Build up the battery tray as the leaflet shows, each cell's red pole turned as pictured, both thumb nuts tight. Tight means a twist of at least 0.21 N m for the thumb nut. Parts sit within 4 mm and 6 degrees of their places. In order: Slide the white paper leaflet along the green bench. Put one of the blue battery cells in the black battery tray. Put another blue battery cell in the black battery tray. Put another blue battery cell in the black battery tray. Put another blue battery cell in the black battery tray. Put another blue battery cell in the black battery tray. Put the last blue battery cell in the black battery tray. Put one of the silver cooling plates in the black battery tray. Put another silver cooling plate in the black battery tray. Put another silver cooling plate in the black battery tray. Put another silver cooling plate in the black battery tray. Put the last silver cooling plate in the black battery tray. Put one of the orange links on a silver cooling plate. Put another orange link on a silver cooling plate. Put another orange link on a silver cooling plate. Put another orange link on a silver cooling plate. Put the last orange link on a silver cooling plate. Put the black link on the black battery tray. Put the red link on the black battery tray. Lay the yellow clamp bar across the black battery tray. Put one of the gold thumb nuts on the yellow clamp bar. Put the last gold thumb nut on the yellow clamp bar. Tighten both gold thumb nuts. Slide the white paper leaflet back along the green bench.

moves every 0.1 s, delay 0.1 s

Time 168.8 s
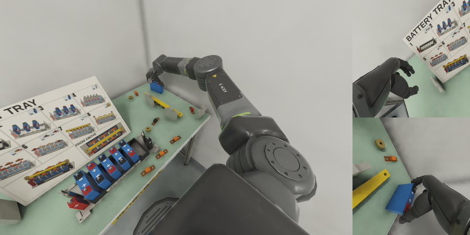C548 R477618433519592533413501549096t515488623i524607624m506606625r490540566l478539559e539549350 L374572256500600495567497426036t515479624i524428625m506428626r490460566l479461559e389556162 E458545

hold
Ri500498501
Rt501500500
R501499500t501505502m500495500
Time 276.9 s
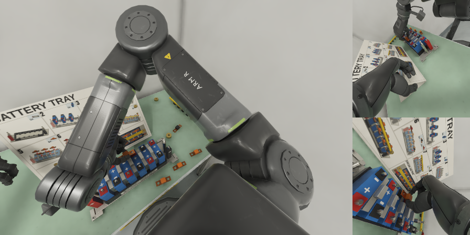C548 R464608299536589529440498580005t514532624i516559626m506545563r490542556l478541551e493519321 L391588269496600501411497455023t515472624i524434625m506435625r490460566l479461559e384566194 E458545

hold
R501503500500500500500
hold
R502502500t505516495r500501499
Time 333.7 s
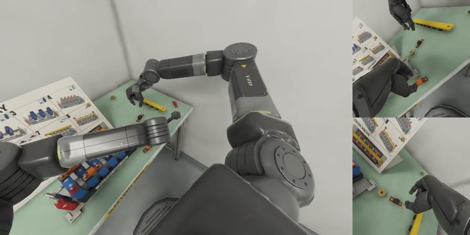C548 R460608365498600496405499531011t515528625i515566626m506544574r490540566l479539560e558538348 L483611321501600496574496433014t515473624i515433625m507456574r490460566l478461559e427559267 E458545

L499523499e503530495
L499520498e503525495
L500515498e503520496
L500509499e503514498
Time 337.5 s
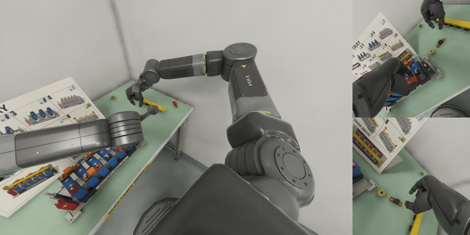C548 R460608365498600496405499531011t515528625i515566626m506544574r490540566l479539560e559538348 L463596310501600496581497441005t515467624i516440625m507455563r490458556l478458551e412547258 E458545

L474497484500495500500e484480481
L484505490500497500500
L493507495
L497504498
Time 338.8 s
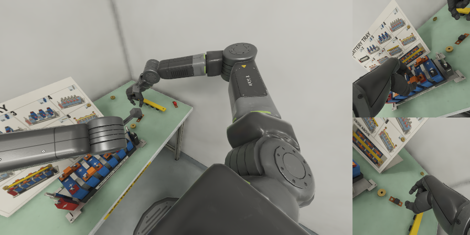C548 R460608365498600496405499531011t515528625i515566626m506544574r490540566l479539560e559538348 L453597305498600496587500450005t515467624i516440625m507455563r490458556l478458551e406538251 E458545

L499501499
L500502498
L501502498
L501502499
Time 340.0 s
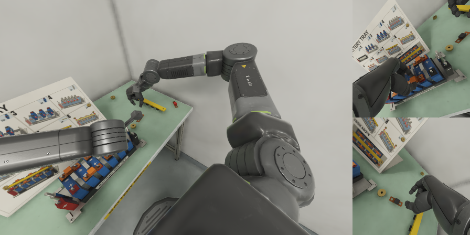C548 R460608365498600496405499531011t515528625i515566626m506544574r490540566l479539560e559538348 L452599305498600496587500450005t515467624i516440625m507455563r490457556l478458551e407540252 E458545

L500500499
L499502498
L500503498
L500502499
L500502499
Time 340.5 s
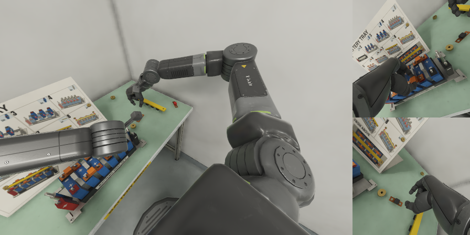C548 R460608365498600496405499531011t515528625i515566626m506544574r490540566l479539560e559538348 L452600305498600496587500450005t516467624i516440625m507455563r490457555l478458551e406540252 E458545

Lt502488496i501512496
Lt501496499i501504499
L501501498t500501500i500499500
L502500497i500498500
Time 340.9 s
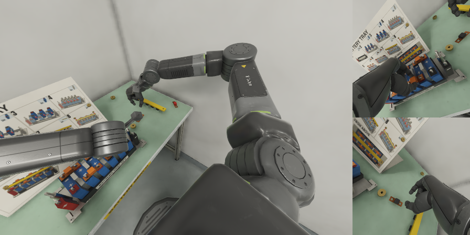C548 R460608365498600496405499531011t515528625i515566626m506544574r490540566l479539560e558538348 L452600305498600496587500450006t515468624i516440625m507455563r490457555l478458551e406541252 E458545

L502499497t500501500i500497500
L501498498
L500494498
L496485495i500499500
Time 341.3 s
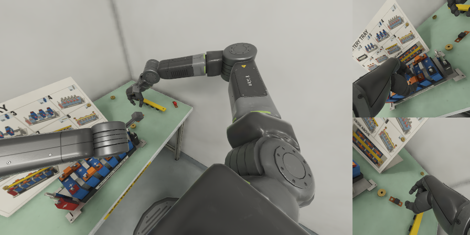C548 R460608365498600496405500531011t515528625i515566626m506544574r490540566l479539560e559538348 L453600305498600496587500450009t515470624i516437625m507455563r490457555l478458551e407541252 E458545

L489477491500501500500t500503500i500498500
L474475481500504500500t500509500i499491500m500501505r500501502l500501501e479474469
Rt500498500i500502500e500500501 L461479471500506499500t500510500i499490500m500501506r500502506l501502505e470469451
R499500498t500493500i500506500 L455483467500506499500m499500506r500501505l500502504e466477440
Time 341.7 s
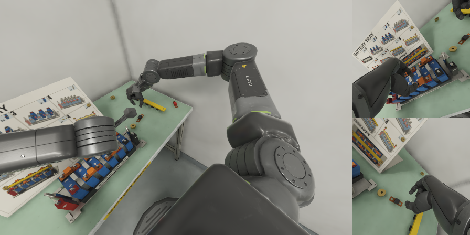C548 R460608365498600496405499531011t515528625i515566626m506544574r490540566l479539560e558538348 L448593301498600496585500448014t515473624i516434625m507455564r490457556l478458551e402535245 E458545

R499502497 L453485468500506499500i500496500m499500506r500501507l500502506e467491435
R499504498 L453486470500506499500m500501505l500501504e471498431
R500507498 L453487470500507500500m500501504r500501504l501500504e478503430
R501510498 L454487469500507500500l501500502e484506427
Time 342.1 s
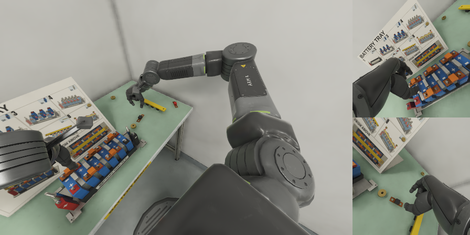C548 R459609365498600496405499531020t515522625i515572626m506544574r490540566l479539560e558538348 L429586288499600496580499441024t515480624i515426625m506456572r490459564l478461557e389529219 E458545

R500509498500499500500 L454486468500507500500m500500501r500500501e490509425
R500511498 L454487467499506499500e497511428
R499510498 L454486467500506499500
R500510498 L455487468500506499500
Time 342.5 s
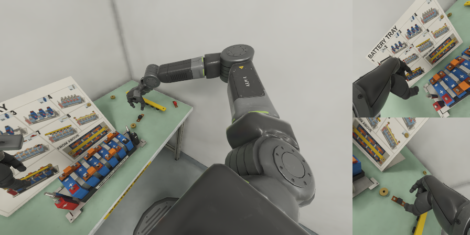C548 R460614365498600495405500530021t515522625i515572626m506544574r490540566l479539560e558540349 L410581275499600496574498433025t515481624i515426625m506457574r490460566l479461559e384532188 E458545

R500508499 L456487469500507500500
R500506500 L458487470499507500500
R500503499 L462489473499506500500
R501501499 L470491479500504500500
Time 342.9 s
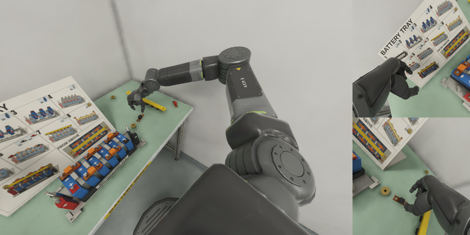C548 R459617365498600496405500530021t515522625i515572626m506544574r490540566l479539560e557541349 L391576262500600496567497426025t515481624i515426625m506457574r490460566l479461559e389539164 E458545

L479493486500503500500
L489496493
hold
L501499499
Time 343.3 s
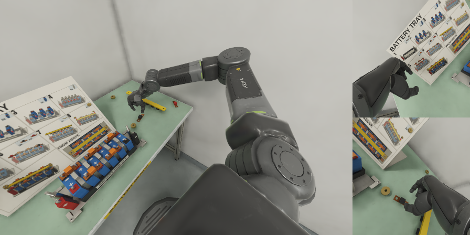C548 R459618365498600496405500530021t515522625i515572626m506544574r490540566l479539560e557541350 L381573256500600496564496423025t515481624i515426625m506457574r490460566l479461559e392542157 E458545

hold
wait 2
R501499500 L502498501
R502499501
hold
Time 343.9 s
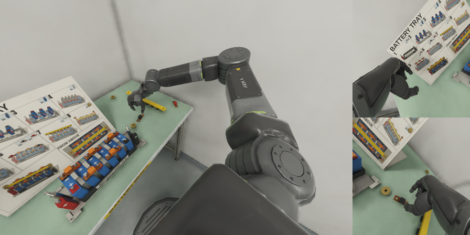C548 R459618365498600496405500530021t515522625i515572626m506544574r490540566l479539560e557541349 L381573256500600495564496423025t515481624i515426625m506457574r490460566l479461559e391542157 E458545

hold
hold
R502511499
R503523499
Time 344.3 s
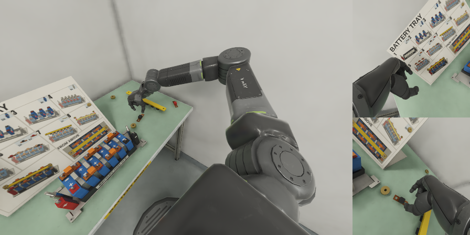C548 R460618365498600496405500530021t515522624i515572626m506544574r490540566l479539560e557542349 L381573256500600495564496423025t515481624i515426625m506457574r490460566l479461559e391542157 E458545

R503528500
R502524501t500504500i499496500
R501515500t500507500i499494500
R500506499i500493500
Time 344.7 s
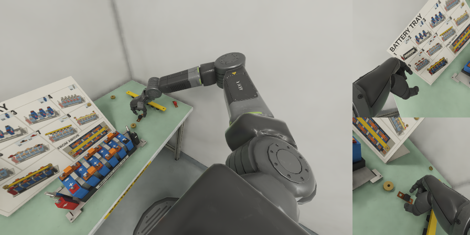C548 R460628365498600495405500530020t515522625i515571626m506544574r490540566l479539560e556546350 L381573256500600495564496423025t515481624i515426625m506457574r490460566l479461559e391542157 E458545

Rt500505500i500493500
Rt500505500i501493500
Ri501493500
Rt500504500i501493500
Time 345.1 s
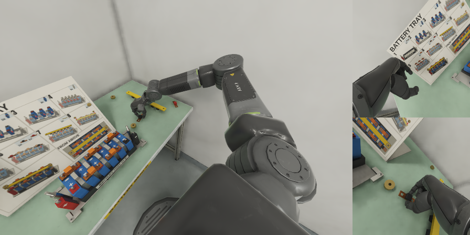C548 R460630365498600496405500530009t515530625i515563626m506544574r490540566l479539560e555547350 L381573256500600495564496423025t515481624i515426625m506457574r490460566l479461559e391542157 E458545

Rt500503499i500495498
Rt501510497i502489496m500500498r500500498l500500498
Rt502517494i503484493m500500497r500500497
Rt502519494i503483494l500500497
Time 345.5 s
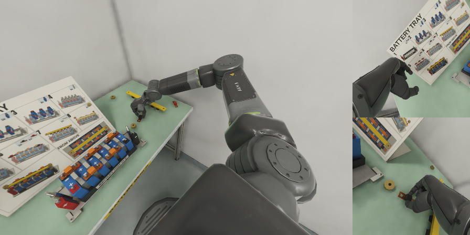C548 R460630365498600496405500530006t515530625i516559626m506544574r490540566l479540559e555547350 L381573256500600495564496423025t515481624i515426625m506457574r490460566l479461559e391542157 E458545

Rm500500497r500500497
Rm500500497r500500497l501501498
Rm500500497l501501498
R500497499m500500497r500500497l501501498
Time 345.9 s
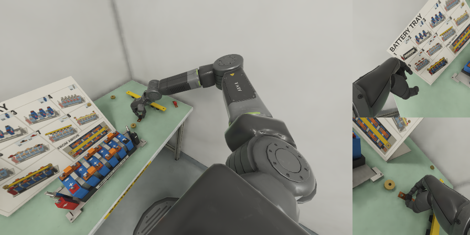C548 R460630365498600496405500530005t515532624i516559626m506544570r490540562l479540556e555547350 L381573256500600495564496423025t515481624i515426625m506457574r490460566l479461559e391542157 E458545

R500493499
R500483500m500500497r500501497l500500498e502489499
R501472499
R501462491500501500500m500500497r500501498l500500498
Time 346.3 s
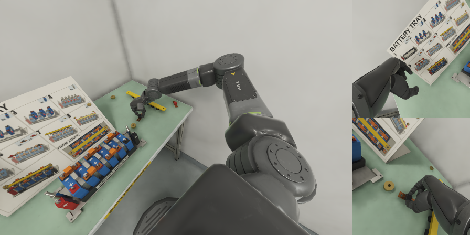C548 R460627365498600495405500530005t515532624i516559626m506544567r490540559l479541554e556545350 L381573256500600495564496423025t515481624i515426625m506457574r490460566l479461559e391542157 E458545

R501456481500503500500
R502457470500504500500m500501497r499501499l500501498
R503462462500505499500
R502466457500506499500e503479496
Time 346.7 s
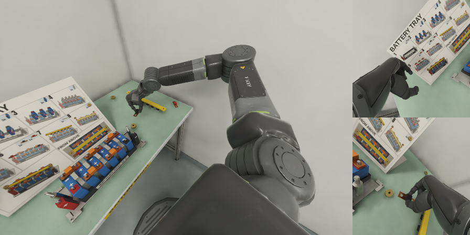C548 R460611358498600496406499534005t515532624i516559626m506545564r490541557l479541552e560539349 L381573256500600495564496423025t515481624i515426625m506457574r490460566l479461559e391542157 E458545

R502469455500507500500t503518494r500501499
R502472452500507500500
R502475450499507500500 L501499500
R502481452499506500500
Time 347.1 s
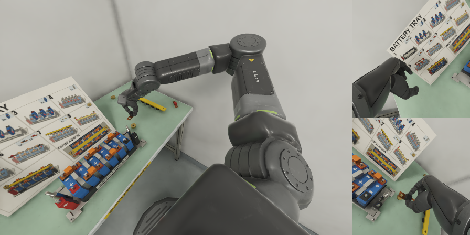C548 R460598339498600496410499543005t515532624i516559626m506545563r490542556l478542551e560531347 L381573256500600495564496423025t515481624i515426625m506457574r490460566l479461559e391542157 E458545

R502490455500506499500e480484498
R502508465500505499500e478493500
R500522478499503500500e481503502
R500528490499502500500
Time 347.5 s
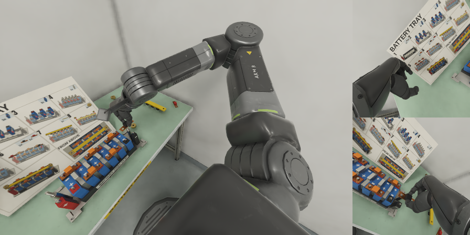C548 R461594321497600497414499550005t516532624i516559626m506545563r490542556l478542551e552526347 L381573256500600496564496423025t515481624i515426625m506457574r490460566l479461559e391542158 E458545

R500524496
R501515499
R501507500
R501502500
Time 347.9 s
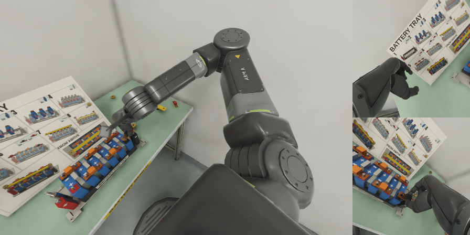C548 R460604318498600496415500552005t516532624i516559626m506545563r490542556l478542551e548530348 L381573256500600495564496423025t515481624i515426625m506457574r490460566l479461559e392542157 E458545

hold
hold
R502499501500501501500
R503499501500503502500
R503500501
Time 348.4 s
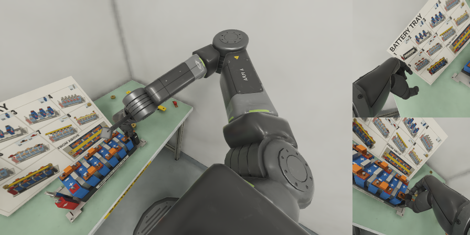C548 R460605318497600496415499552005t516532624i516559626m506545563r490542556l478542551e548530348 L381573256500600496564496423025t515481624i515426625m506457574r490460566l479461559e391542157 E458545

R502501501
hold
R501501500
R501502500
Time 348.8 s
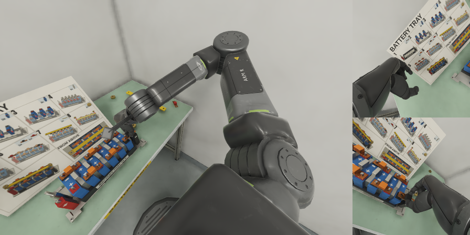C548 R461605319496600496416498554005t516532624i516559626m506545563r490542556l478542551e548531348 L381573256500600496564496423025t515481624i515426625m506457574r490460566l479461559e391542157 E458545

R501503500
R501503500
R501503500
hold
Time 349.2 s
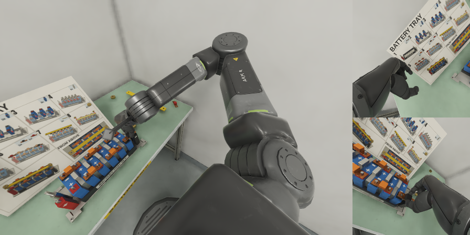C548 R461607319496600496416499554005t516532624i516559626m506545563r490542556l478542551e548532348 L381573256500600496564496423025t515481624i515426625m506457574r490460566l479461559e391542157 E458545

hold
hold
R501501499
R501503499
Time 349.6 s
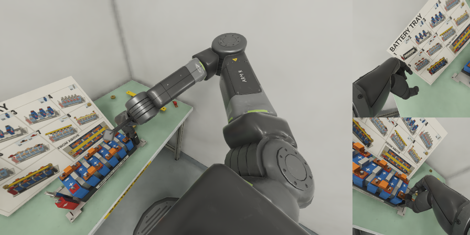C548 R461607319496600496416499554005t516532624i516559626m506545563r490542556l478542551e548532349 L381573256500600496564496423025t515481624i515426625m506457574r490460566l479461559e391542157 E458545

R501503499
R501503499
hold
R502501500t502513496i502486495
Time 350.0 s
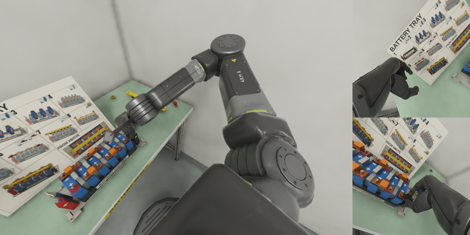C548 R461609318496600496416498554005t516532624i516559626m506545563r490542556l478542551e547533349 L381573256500600495564496423025t515481624i515426625m506457574r490460566l479461559e391542157 E458545

R501499500t501504499i501495499
Rt500499500i500501500
R501498500t500499500i500501500
R501497500t500498500i500502500
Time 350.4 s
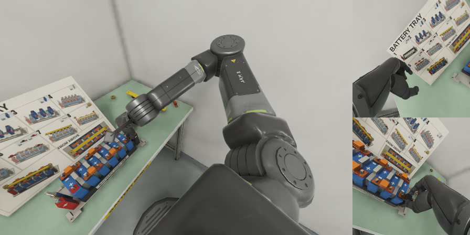C548 R461609318496600496416499554007t516531624i516561626m506545563r490542556l478542551e547534349 L381573256500600495564496423025t515481624i515426625m506457574r490460566l479461559e391542157 E458545

R501496500t500498500
R501493500t500496500i499503500
R501483500t500498500e503488497
R502473502500501500500t501500500i499503499m500500502r500499502l500499501e506482495
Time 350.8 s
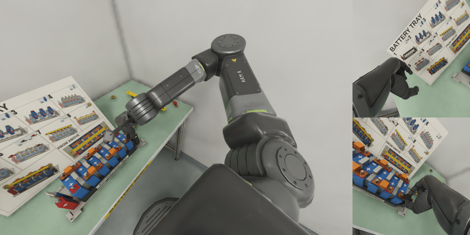C548 R461607318496600496416498554010t515528624i516563626m506545563r490542556l478542551e548533349 L381573256500600496564496423025t515481624i515426625m506457574r490460566l479461559e391542157 E458545

R506472508500507500500t500501500m500497504r500497503l501497503
R510479515500513500500t499500500m500499505r500498506l501498505
R513489520500517500500t499494500i500507500m500498505r500499504
R515497523500518500500t500493500m500500507r500500503l500500502
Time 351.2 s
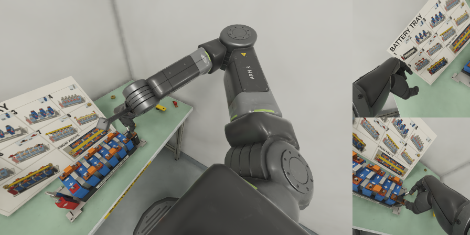C548 R463598322495600497421498562011t515528624i515566625m506543566r490540559l479539554e551527347 L381573256500600496564496423025t515481624i515426625m506457574r490460566l479461559e391542157 E458545

R516502524500518500500m500500505r500500502l500500502
R515503524500518499500m500501504r500500502e507500500
R516504524500519499500r500500502l500500502e506501500
R517504525500520500500m500500502r500500502l500500502e507503500
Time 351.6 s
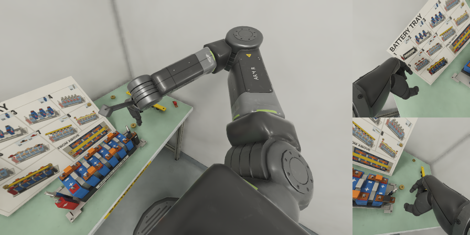C548 R468598332495600498440499580021t515521624i515572626m506543572r490540563l479539557e555528347 L381573256500600495564496423025t515481624i515426625m506457574r490460566l479461559e391542157 E458545

R517506524500519500500m500500501r500500502e506503500
R516504523500519500500r500500502l501500502
R515504523500519499500
R515504523500519499500
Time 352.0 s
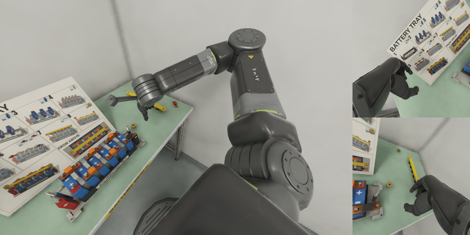C548 R474600343494600499465499594022t515521624i515572626m506543574r490540565l478539559e558529347 L381573256500600496564496423025t515481624i515426625m506457574r490460566l479461559e391542157 E458545

R514504523500518500500
R514504523500519500500
R515504524500519500500
R515504524501519500500e499501500
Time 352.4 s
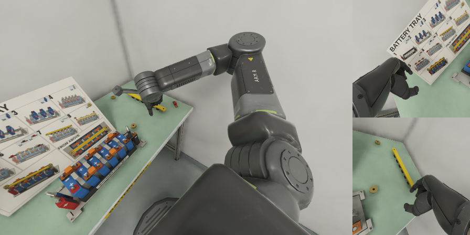C548 R480602353494600500492500600022t515521624i515572626m506543574r490540566l479539560e559531347 L381573256500600495564496423025t515481624i515426625m506457574r490460566l479461559e391542157 E458545

R515504524501519500500
R514505524500519499500
R515505524499519499500
R515504524500518500500
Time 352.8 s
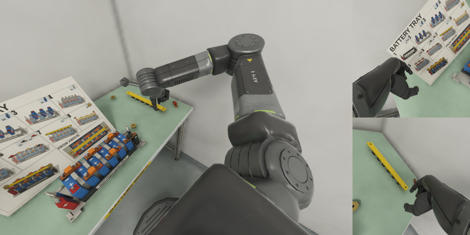C548 R486604364495600501520500598022t515521624i515572626m506543574r490540566l479539560e560532348 L381573256500600496564496423025t515481624i515426625m506457574r490460566l479461559e391542157 E458545

R515503523500518500500
R515503524500519500500
R515503524500519500500e495502501
R516505523501519500500e495502501
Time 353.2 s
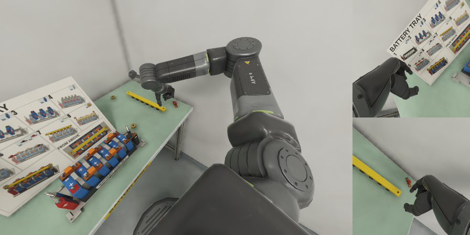C548 R492606375495600502546500589022t515521624i515572626m506543574r490540566l479539560e559534348 L381573256500600496564496423025t515481624i515426625m506457574r490460566l479461559e391542157 E458545

R516504523501519500500e496502501
R516504523500519500500
R516503524500519500500
R516504523500519500500
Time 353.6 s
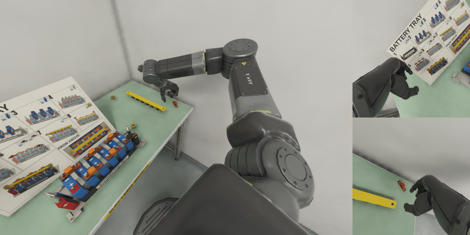C548 R499608386496600503568500573022t515521624i515572626m506543574r490540566l479539560e558536348 L381573256500600496564496423025t515481624i515426625m506457574r490460566l479461559e391542157 E458545

R516505523500518500500
R515507524500518500500
R513511522500517500500
R511514519500516500500
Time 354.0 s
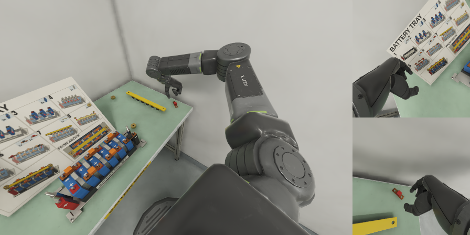C548 R506611397497600503585501552022t515521624i515572626m506543574r490540566l479539560e554539349 L381573256500600495564496423025t515481624i515426625m506457574r490460566l479461559e391542157 E458545

R508516512500511500500
R505516506501505500500e493506501
R503509502
R501502500
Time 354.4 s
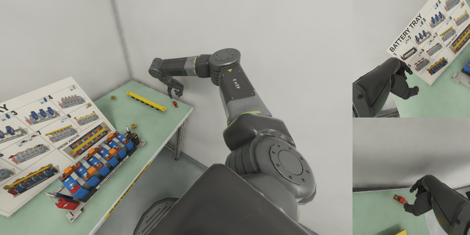C548 R509618403498600504593501537022t515521624i515572626m506543574r490540566l479539560e550543350 L381573256500600495564496423025t515481624i515426625m506457574r490460566l479461559e391542157 E458545

R501499499500500500500
hold
R501501499
R501511499500501500500
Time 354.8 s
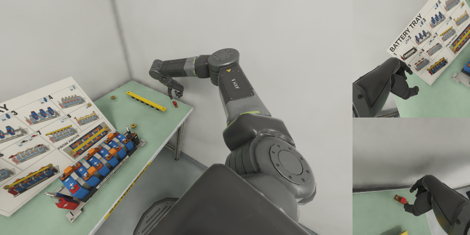C548 R510619403498600504593500537022t515521624i515572626m506543574r490540566l479539560e550543350 L381573256500600495564496423025t515481624i515426625m506457574r490460566l479461559e391542157 E458545

R501522499
R501527499
R501524499t500503500i500497500
R501515499t500505500i500495500
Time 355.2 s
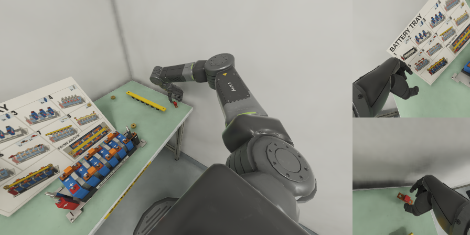C548 R510628403498600504593500536022t515521624i515572626m506543574r490540566l479539560e548547350 L381573256500600495564496423025t515481624i515426625m506457574r490460566l479461559e391542157 E458545

R501505499i500495500
Rt500504500i500494500
Rt500504500i500494500
Rt500504500i500494500
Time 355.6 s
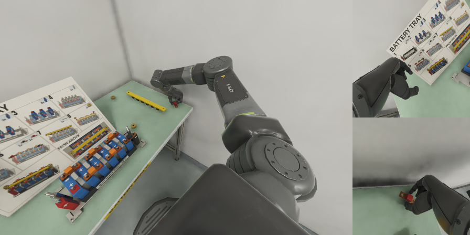C548 R510631403498600504593500536013t515526624i515566626m506543574r490540566l479539560e548549350 L381573256500600495564496423025t515481624i515426625m506457574r490460566l479461559e391542157 E458545

Rt499504500i500494500
Rt499504500i500494500
Rt500504500i501494500
Rt501503499i501495498
